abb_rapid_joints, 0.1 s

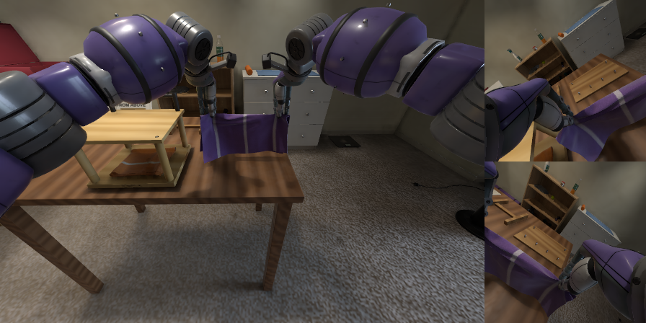R joints 143 20 -91 55 75 -65 36, 767 -112 173, 9 0 -100, 100 4 9, 0, tips 14 37 125, 19 49 125, 4 48 125, -13 47 122. L joints 137 16 -78 54 60 -74 42, 767 97 174, 8 1 -100, -99 -7 -8, 0, tips 18 -40 125, 23 -52 126, 4 -45 124, -12 -47 122. Torso joints 214. Base. Head 0 35. Camera 230 0 361, 82 0 -57, 0 -100 0
T_ROB_R: MoveAbsJ [142.8,20.1,-91.5,55.1,75.0,-65.1,36.5], vmax, fine, tool0;
T_ROB_R: g_MoveTo 0.0;
T_ROB_R: Set_thumb [13.6,36.9,124.8];
T_ROB_R: Set_index [19.0,49.4,125.2];
T_ROB_R: Set_middle [3.7,47.8,125.2];
T_ROB_R: Set_ring [-12.8,46.9,121.7];
T_ROB_L: MoveAbsJ [137.2,16.0,-78.4,53.7,60.2,-74.5,42.3], vmax, fine, tool0;
T_ROB_L: g_MoveTo 0.0;
T_ROB_L: Set_thumb [18.4,-39.7,124.6];
T_ROB_L: Set_index [23.2,-51.6,126.1];
T_ROB_L: Set_middle [3.5,-44.6,123.9];
T_ROB_L: Set_ring [-12.0,-47.3,121.9];
Set_torso [214.4];
Set_base [0.0,0.0,0.0];
Set_head [0.0,35.0];

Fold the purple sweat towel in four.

T_ROB_R: MoveAbsJ [142.8,20.1,-91.4,54.9,75.0,-65.1,36.3], vmax, fine, tool0;
T_ROB_R: Set_thumb [17.5,59.5,116.1];
T_ROB_R: Set_index [19.7,35.5,119.0];
T_ROB_R: Set_middle [4.5,41.9,121.8];
T_ROB_R: Set_ring [-12.8,47.6,121.7];
T_ROB_L: MoveAbsJ [137.2,16.0,-78.4,53.8,60.2,-74.4,42.3], vmax, fine, tool0;
T_ROB_L: Set_thumb [16.8,-60.2,115.6];
T_ROB_L: Set_index [19.9,-35.6,119.1];
T_ROB_L: Set_middle [4.3,-41.3,122.0];
Set_base [0.1,0.1,0.0];
Set_head [0.1,35.1];
